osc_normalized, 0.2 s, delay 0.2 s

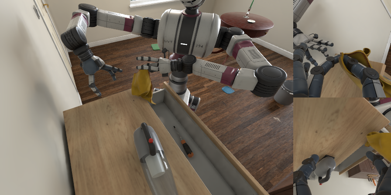R 514 -304 350, 3 43 -90, -99 17 5, 100, tips 0 -59 145, 23 102 129, 0 58 147, -23 103 129. L 342 -176 360, 17 -97 -20, -60 6 -80, 0, tips 0 8 145, 23 -77 145, 0 -7 148, -23 -78 145. Camera 962 45 826, -65 -21 -73, -31 95 0

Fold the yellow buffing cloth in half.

[-0.026, -0.088, -0.018, 0.159, -0.050, -0.007, -0.60, 0.000, 0.000, 0.000, 0.000, 0.000, 0.000, 0.000, 0.000, 0.000, 0.000, 0.000, 0.000, 0.150, 0.016, 0.186, -0.045, 0.286, 0.151, 1.00, 0.000, 0.000, 0.000, 0.000, 0.000, 0.000, 0.000, 0.000, 0.000, 0.000, 0.000, 0.000]
